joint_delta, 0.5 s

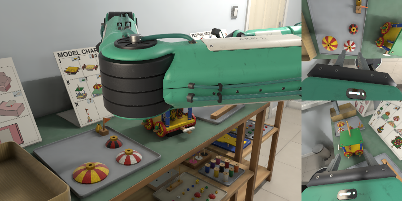R joints 78 59 -84 114 -72 34 -30, 575 -124 182, 26 80 -54, 95 -31 0, 75. L joints 86 46 -81 94 88 -96 29, 631 265 173, 1 0 -100, -31 -95 0, 39. Torso joints 614. Base. Camera 129 815 436, 56 -76 -33, -81 -59 0

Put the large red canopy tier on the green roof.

R498500499499499499498500 L459592473458479562370504 T502 B500500500
